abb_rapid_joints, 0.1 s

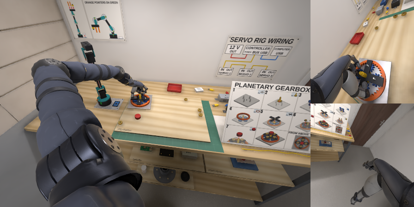R joints 38 123 -29 123 108 -51 18, 388 -434 268, 0 0 -100, 100 0 0, 96, tips 15 -12 123, 21 106 124, 4 106 125, -13 107 122, -28 104 102. L joints 22 99 -49 77 133 -36 -37, 430 650 52, 0 -9 -100, -100 -3 1, 31, tips 16 -15 107, 16 -79 108, 6 -44 73, -10 -40 64, -21 -39 59. Torso joints 585. Base. Head 52 40. Camera 103 67 547, 47 60 -64, 79 -62 0
T_ROB_R: MoveAbsJ [37.6,123.2,-29.0,123.5,107.9,-50.7,18.1], vmax, fine, tool0;
T_ROB_R: g_MoveTo 96.0;
T_ROB_R: Set_thumb [14.9,-12.0,123.1];
T_ROB_R: Set_index [21.1,105.6,124.2];
T_ROB_R: Set_middle [3.9,106.2,125.3];
T_ROB_R: Set_ring [-12.5,106.7,121.6];
T_ROB_R: Set_little [-28.2,104.4,102.2];
T_ROB_L: MoveAbsJ [21.9,99.2,-49.1,76.8,133.5,-35.6,-37.1], vmax, fine, tool0;
T_ROB_L: g_MoveTo 30.9;
T_ROB_L: Set_thumb [16.3,-15.4,107.1];
T_ROB_L: Set_index [16.5,-78.8,107.8];
T_ROB_L: Set_middle [6.1,-43.7,73.3];
T_ROB_L: Set_ring [-9.5,-40.3,64.5];
T_ROB_L: Set_little [-21.0,-39.0,58.8];
Set_torso [585.4];
Set_base [0.0,0.0,0.0];
Set_head [51.9,39.9];

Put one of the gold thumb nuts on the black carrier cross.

T_ROB_R: MoveAbsJ [37.6,123.2,-28.9,123.4,108.1,-50.9,18.0], vmax, fine, tool0;
T_ROB_L: MoveAbsJ [20.7,104.8,-47.0,80.1,136.1,-37.4,-35.8], vmax, fine, tool0;
T_ROB_L: g_MoveTo 31.0;
T_ROB_L: Set_thumb [16.4,-15.3,106.9];
T_ROB_L: Set_index [16.5,-78.1,107.8];
T_ROB_L: Set_middle [6.1,-43.7,74.2];
T_ROB_L: Set_ring [-9.5,-40.5,65.9];
T_ROB_L: Set_little [-21.0,-39.0,59.4];
Set_torso [584.2];
